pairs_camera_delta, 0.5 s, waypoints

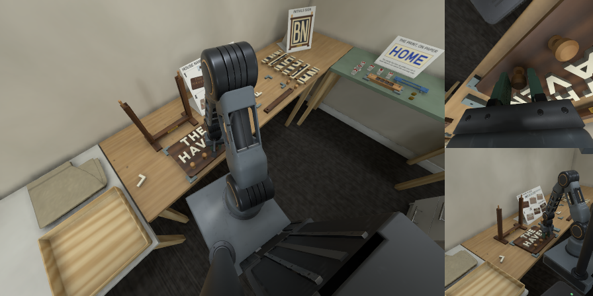R -38 -11 802, 0 50 87, -98 16 -9, 32. Base. Head -31 60. Camera 1497, 0 -50 -87

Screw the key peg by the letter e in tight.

position x=+0 y=+0 z=+0 rotation rx=+0.0 ry=+0.3 rz=+0.5 grip=-32 | base forward=+0 left=+0 turn_left=+0.0
